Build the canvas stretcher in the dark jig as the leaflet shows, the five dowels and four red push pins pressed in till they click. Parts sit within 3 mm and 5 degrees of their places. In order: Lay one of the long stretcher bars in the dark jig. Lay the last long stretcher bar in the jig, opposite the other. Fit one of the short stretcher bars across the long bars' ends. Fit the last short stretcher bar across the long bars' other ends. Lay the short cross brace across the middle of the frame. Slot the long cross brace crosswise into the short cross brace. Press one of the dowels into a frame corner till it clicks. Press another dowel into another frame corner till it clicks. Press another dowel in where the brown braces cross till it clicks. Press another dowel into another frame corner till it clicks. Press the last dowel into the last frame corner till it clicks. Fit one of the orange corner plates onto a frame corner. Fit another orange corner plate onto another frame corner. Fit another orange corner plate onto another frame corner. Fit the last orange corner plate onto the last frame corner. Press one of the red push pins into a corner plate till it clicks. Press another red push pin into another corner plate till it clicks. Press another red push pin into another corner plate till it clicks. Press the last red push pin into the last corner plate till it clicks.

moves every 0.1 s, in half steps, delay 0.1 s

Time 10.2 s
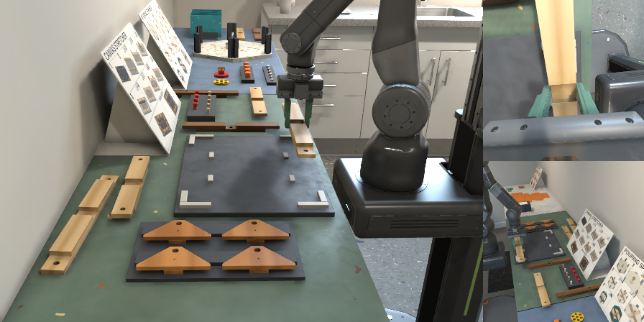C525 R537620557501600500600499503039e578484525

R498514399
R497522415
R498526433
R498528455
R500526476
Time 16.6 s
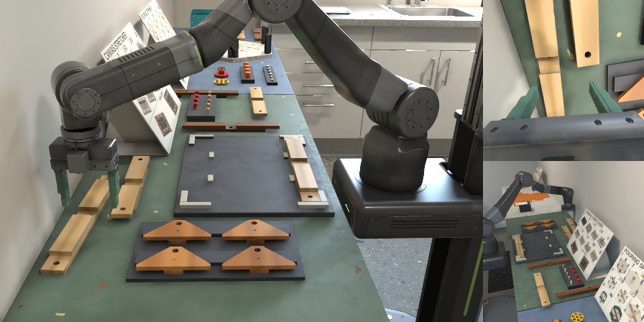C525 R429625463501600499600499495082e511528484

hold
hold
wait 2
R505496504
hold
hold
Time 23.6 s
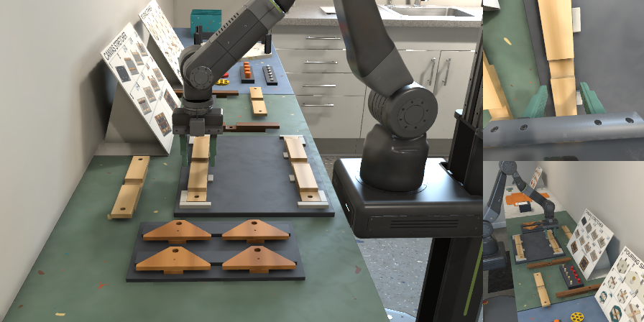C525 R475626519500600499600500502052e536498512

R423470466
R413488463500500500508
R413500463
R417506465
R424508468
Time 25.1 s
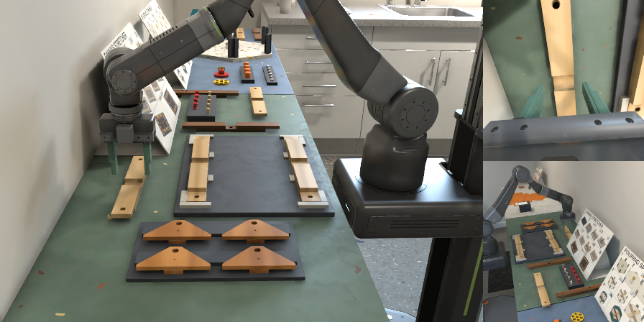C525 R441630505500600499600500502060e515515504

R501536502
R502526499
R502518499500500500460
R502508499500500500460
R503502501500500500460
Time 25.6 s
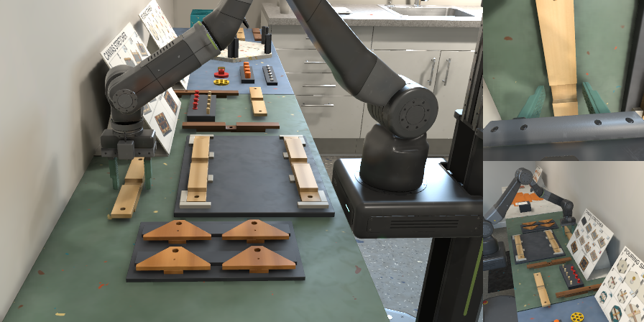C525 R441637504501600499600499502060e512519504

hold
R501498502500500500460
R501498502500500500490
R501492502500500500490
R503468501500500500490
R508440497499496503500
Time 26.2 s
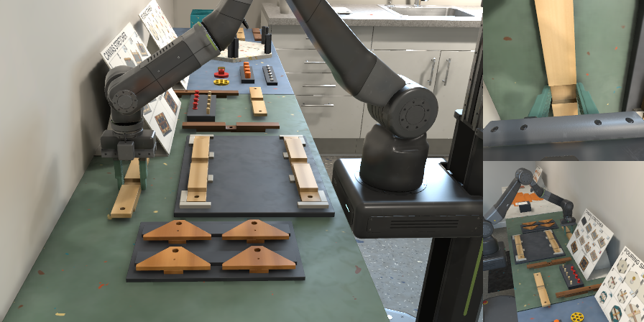C525 R441637505501600499600499502039e512518504

R529424489499482503500
R557428485500464500500
R577450481501450497500
R584472481501444497500
R586488480500444500500
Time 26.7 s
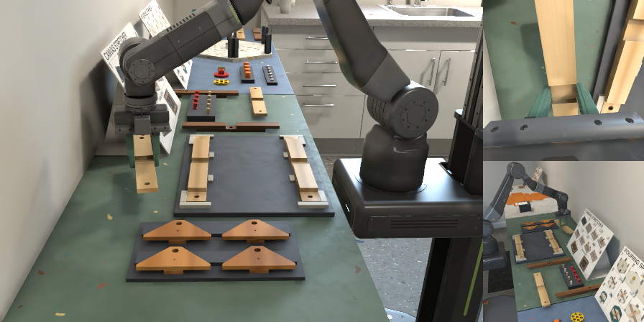C525 R453620501500600500595500531039e529504504

R586494480500444500500
R587498481500444500500
R586500480499442498500
R587500478499442498500
R587498478500444500500
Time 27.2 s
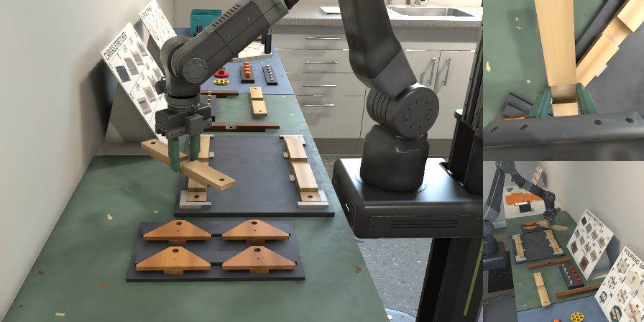C525 R473620496500600500570500571039e541497503

R587500478500444500500
R587502478502444499500
R584506481502446499500
R579508484499448498500
R567514488499456498500
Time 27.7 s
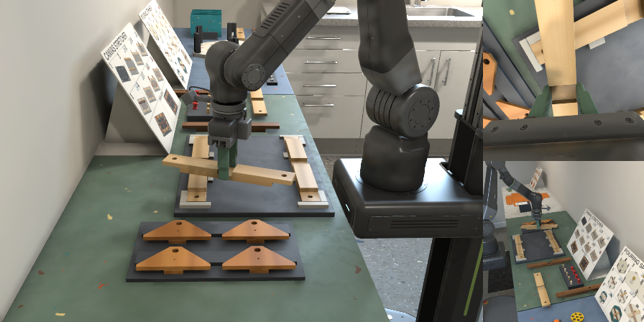C525 R496620490500600501526499597039e555491502

R553520492499466498500
R534522496500478500500
R519520499500490500500
R509514499500496500500
R503504501
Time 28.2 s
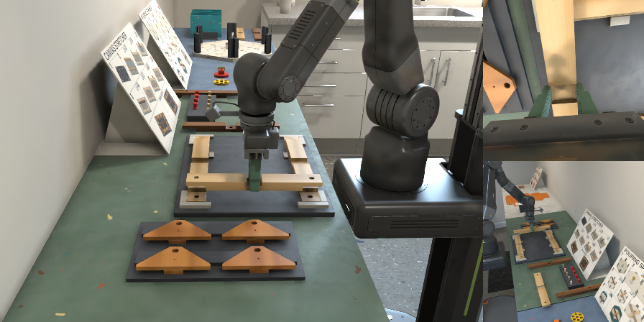C525 R509626488501600501498499600039e558490500

hold
hold
R498514501
R497528502
R497528502
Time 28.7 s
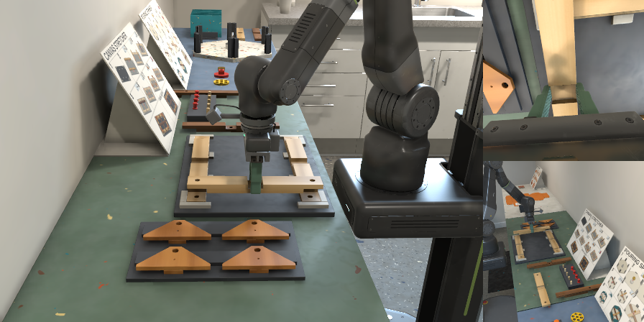C525 R509628488501600501497499600039e555491498

R499520503
R501518502
R501516502
R501512502
R503504501
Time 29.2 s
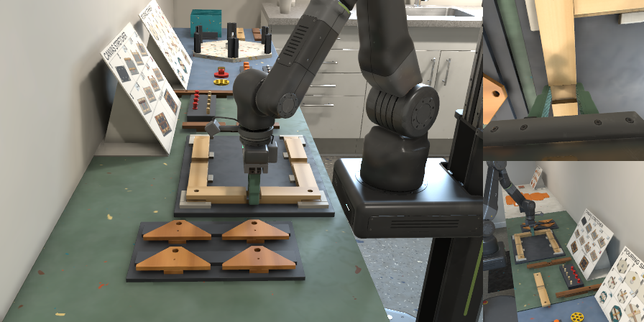C525 R508634488501600501497499600039e551493496

hold
hold
R501498502
hold
hold
hold
R501500502500500500514
R500500500500500500513
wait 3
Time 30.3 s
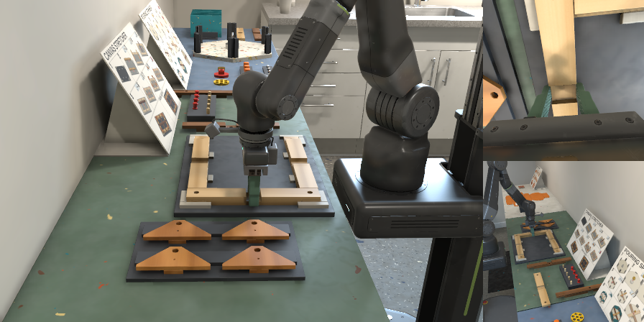C525 R508634488500600501497499600049e551494496

hold
R502486503
R502458506
R502428510500502500500
R504406519500506500500
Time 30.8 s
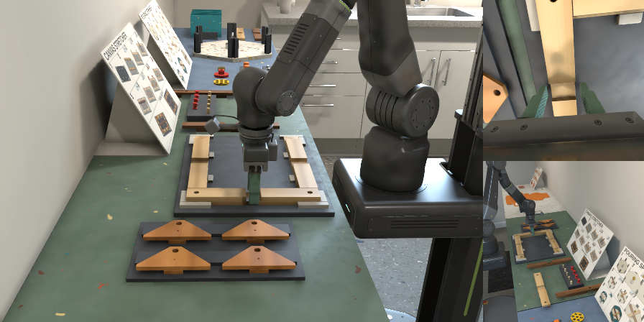C525 R508630488501600501497499600052e554492498

R506402537500512500500
R508418565500522500500
R511442590500530500508
R511466604500536500500
R511486611500540500500
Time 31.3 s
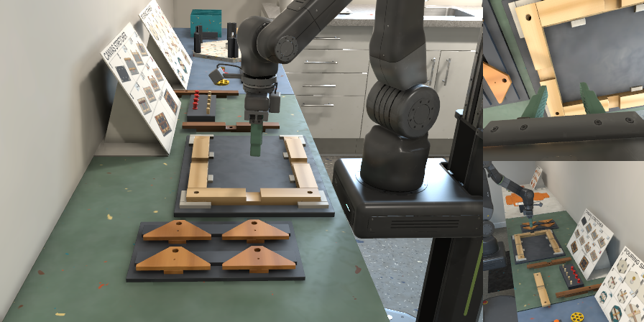C525 R510608504500600500516500599052e577484516

R511498614502540499500
R510502617502540499500
R512502616502540499500
R513500613502538499500
R514500607502536499500
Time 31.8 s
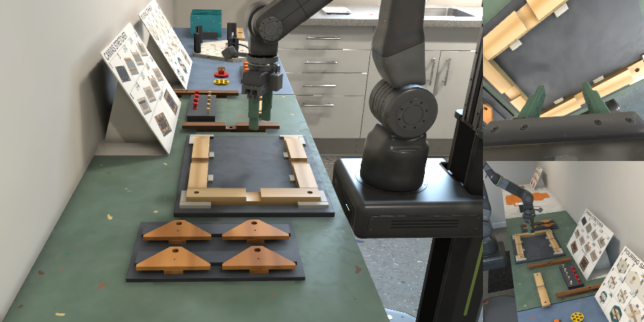C525 R513606534501600499550501587060e578484521

R512502594503532501500
R507502570503524501500
R505502545502516499500
R502502523502508499500
hold
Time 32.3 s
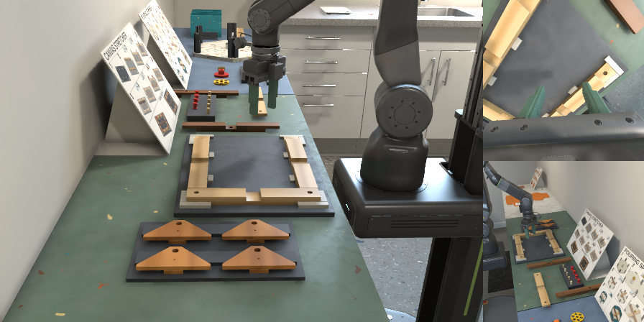C525 R515607553501600499568500573060e575484524

hold
hold
hold
hold
R501500497
R499500496
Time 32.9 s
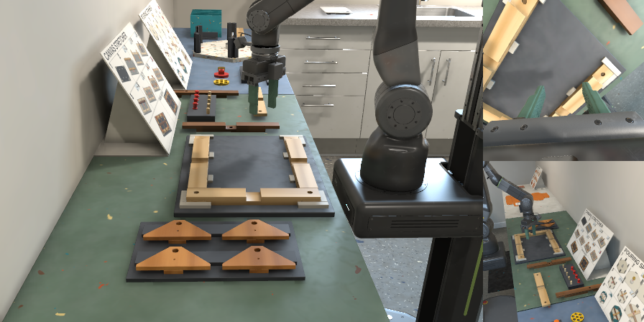C525 R515607553501600500568500573060e575484524

hold
hold
hold
B500498500
B499488499
B497473498
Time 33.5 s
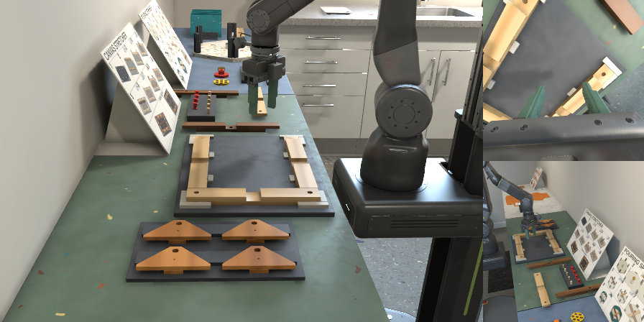C525 R515607554501600500568500573060e575484526

B496458497
B495448496
B494444496
B494444496
B495450496
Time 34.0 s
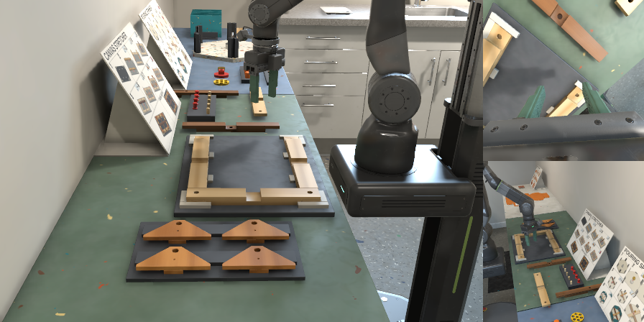C525 R516607579501600500569500572060e576484547

B496460497
B497475498
B499490499
hold
hold
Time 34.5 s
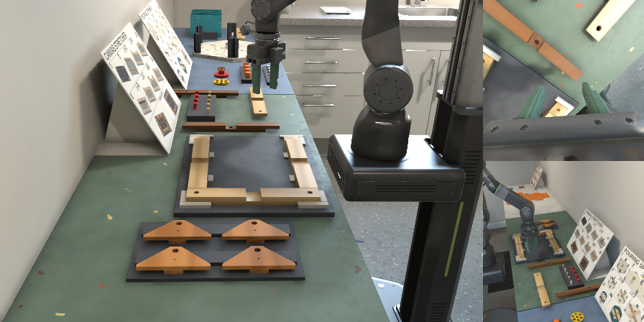C525 R518607595501600500570500572060e578484565

hold
hold
hold
hold
R499484527500510500500
R498470557500522500500
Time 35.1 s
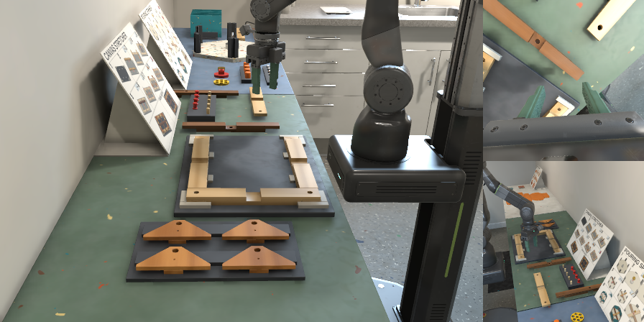C525 R518607595501600500570500571060e578484565

R499472586500534500500
R500486602500540500500
R499498615500544500500
R499504618502546499500
R499508615502546499500
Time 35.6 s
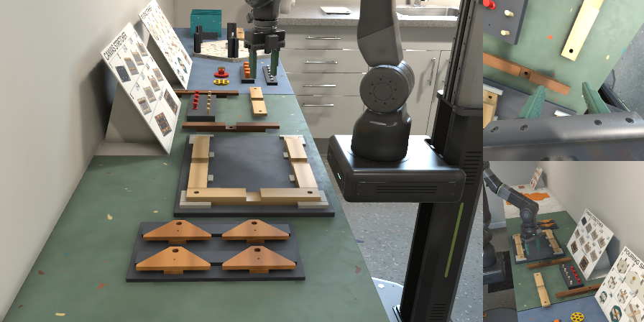C525 R517602621500600498590501544060e570486574

R500512609502544499500
R499530600503542501500
R497552590503538501500
R494570565503528501500
R494578541502518499500
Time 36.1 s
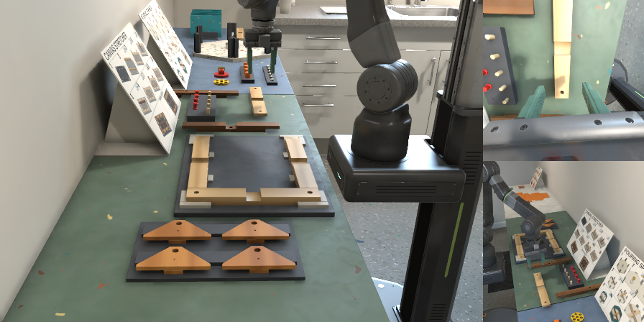C525 R517611648500600499600500508060e558494592

R497570517
R499554506501504502500
R500528500
R502508499
hold
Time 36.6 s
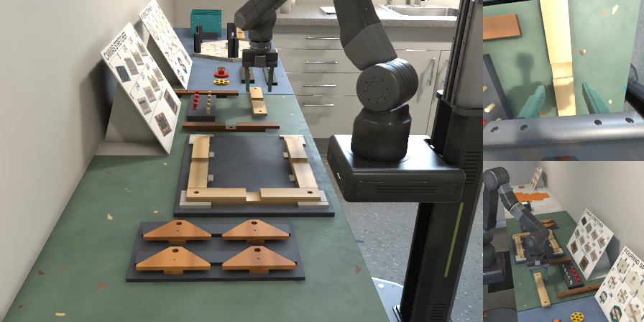C525 R516625652500600499600500501060e551499598

hold
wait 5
R500506514500498500500
R502518530500496500500
R501536526
R501548512
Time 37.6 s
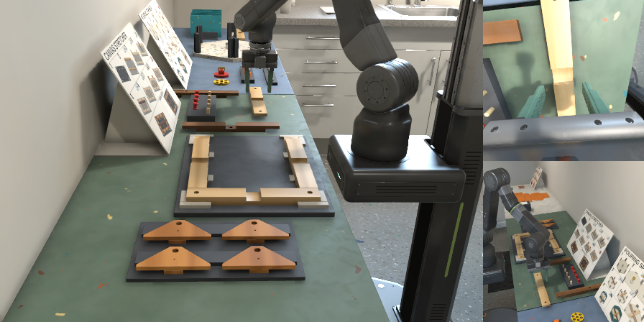C525 R516626655500600499600500503060e550500601

R500544500
R499532498502500499460
R501516497502500499460
R502504499500500500460
R502498499501500502460
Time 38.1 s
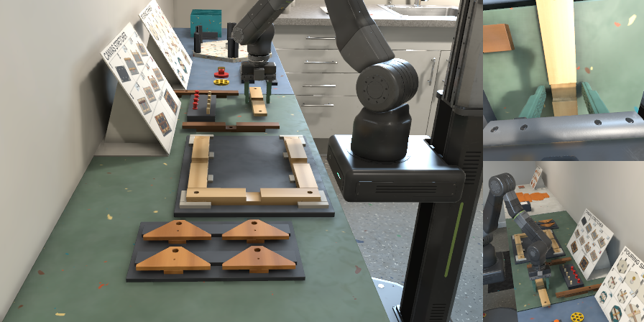C525 R515636657501600499600499503040e545505606

R502498499500500500490
R501498497500500500490
R502494499500500500490
R503468498
R502440492500496500500
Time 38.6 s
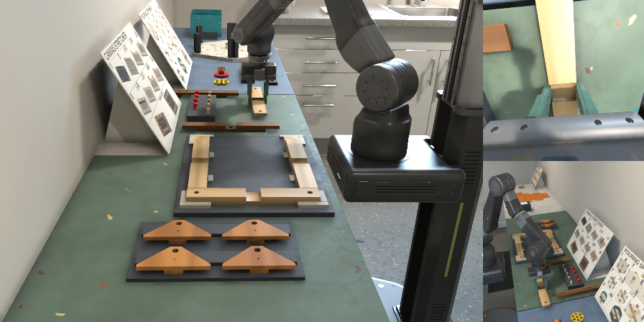C525 R516636657501600499600500503039e545505606

R494426463500482500500
R487432429500468500500
R486452403500454500500
R487474390500446500500
R489492386500442500500
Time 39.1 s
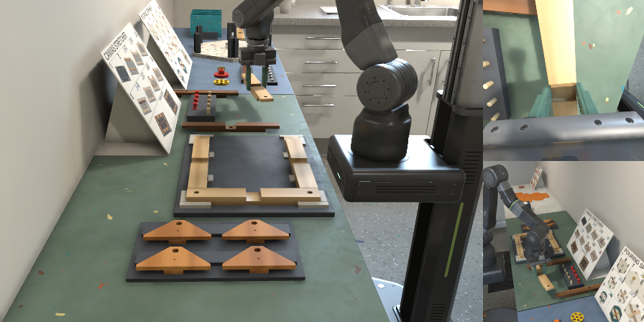C525 R513620641501600500595499530039e554494588

R492498386498442501500
R491500385498442501500
R488500384500442500500
R486502385499442498500
R487502387497442499500
